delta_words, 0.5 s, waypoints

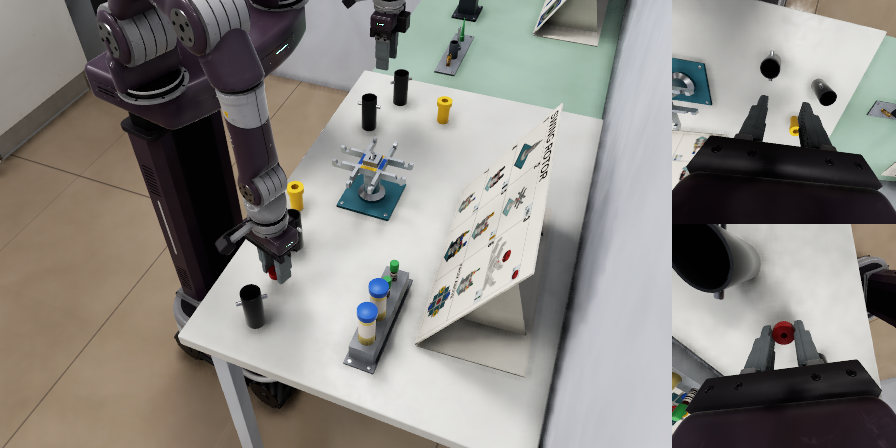R -137 877 713, 0 100 -1, -74 1 67, 30. L 95 737 1218, 0 100 0, 40 0 92, 44. Base. Camera 920, -2 73 69, 100 3 0

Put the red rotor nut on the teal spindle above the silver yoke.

R right 79 up 56 away 46 ccw 33 close 30 L right 0 B500500500
